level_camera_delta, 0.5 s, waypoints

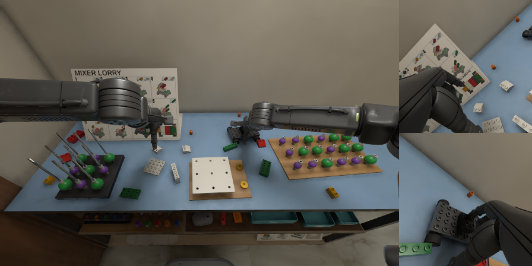R 190 462 443, 0 100 0, 17 -1 99, 61, tips 13 -8 104, 14 93 102, 5 37 61, -8 34 52, -19 33 48. L -127 334 322, 0 100 0, 0 0 -100, 61, tips 13 11 103, 13 -89 104, 5 -37 62, -8 -33 56, -18 -32 50. Base. Head 0 46. Camera 522, 0 72 70, 100 0 0

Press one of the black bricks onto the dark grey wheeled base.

R554511377499531500484t500502500i499489503m500499501r500500503l501500502 L500501501500500500499t500500500i500500500m500500501r500500500l500500500 B500500500
